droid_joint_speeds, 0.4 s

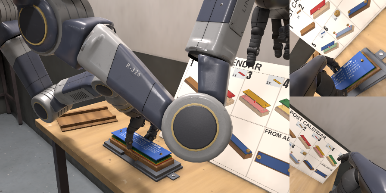R joints 70 67 -27 103 62 -115 2, 411 -427 323, 0 0 -100, 100 0 0, 96, tips 15 -12 123, 24 105 124, 6 106 125, -10 40 66, -22 39 60. L joints -50 31 -28 85 -26 -112 63, 325 -132 50, -2 20 -98, -100 -2 2, 53, tips 15 -10 125, 24 -77 125, 6 -78 125, -10 -41 62, -21 -40 56. Torso joints 655. Base. Camera -132 -714 441, 60 73 -33, 77 -63 -1

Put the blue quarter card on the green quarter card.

[0.00, 0.00, 0.00, 0.00, 0.00, 0.00, 0.00, 0.00, 0.000, 0.000, 0.000, 0.000, 0.000, 0.000, 0.000, 0.000, 0.000, 0.000, 0.000, 0.000, 0.000, 0.000, 0.000, 0.01, -0.03, 0.00, 0.02, 0.00, 0.05, 0.00, 0.60, 0.000, 0.000, 0.000, 0.000, 0.000, 0.000, 0.000, 0.000, 0.000, 0.000, 0.000, 0.000, 0.000, 0.000, 0.000, 0.000, 0.000, 0.000, 0.000]
